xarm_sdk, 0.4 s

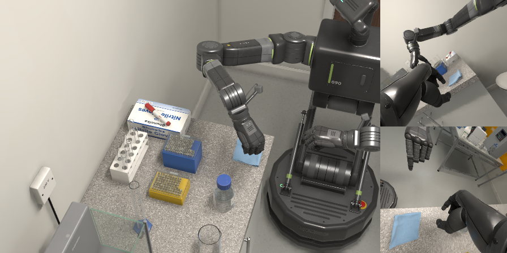R 493 -264 152, -12 -10 -99, 52 84 -15, 15, tips 15 26 124, 15 68 125, 6 43 74, -10 40 66, -21 39 59. L 400 -84 120, 0 -51 -86, 0 86 -51, 15, tips 15 -26 124, 15 -68 125, 7 -43 74, -10 -40 66, -22 -39 59. Camera 1657 -26 1650, -61 -24 -76, -32 95 -4
right.set_servo_cartesian([492.8, -263.7, 151.8, -171.2, -2.7, 147.5])
right.set_gripper_position(132)
right.move_thumb(15.1, 25.8, 124.3)
right.move_index(15.2, 68.0, 125.1)
right.move_middle(6.2, 43.5, 74.4)
right.move_ring(-9.9, 40.0, 66.2)
right.move_little(-21.3, 38.9, 59.4)
left.set_servo_cartesian([400.2, -84.4, 120.4, -149.4, -0.1, 179.7])
left.set_gripper_position(130)
left.move_thumb(15.2, -26.1, 124.0)
left.move_index(15.0, -68.0, 125.0)
left.move_middle(6.7, -43.5, 73.5)
left.move_ring(-9.8, -40.1, 66.2)
left.move_little(-21.7, -39.4, 59.0)

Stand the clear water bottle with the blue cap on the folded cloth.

right.set_servo_cartesian([498.8, -269.8, 161.4, -173.8, -1.5, 144.7])
right.set_gripper_position(131)
right.move_thumb(15.1, 25.5, 124.3)
right.move_index(14.8, 68.3, 125.1)
right.move_middle(6.1, 43.3, 74.2)
right.move_ring(-9.9, 40.4, 66.1)
right.move_little(-20.7, 39.1, 59.2)
left.set_servo_cartesian([399.9, -84.5, 120.2, -149.6, -0.2, 179.7])
left.set_gripper_position(129)
left.move_thumb(15.1, -25.7, 124.0)
left.move_index(14.8, -68.0, 125.0)
left.move_middle(6.6, -43.6, 73.7)
left.move_ring(-9.8, -40.0, 66.2)
left.move_little(-21.3, -39.5, 58.5)
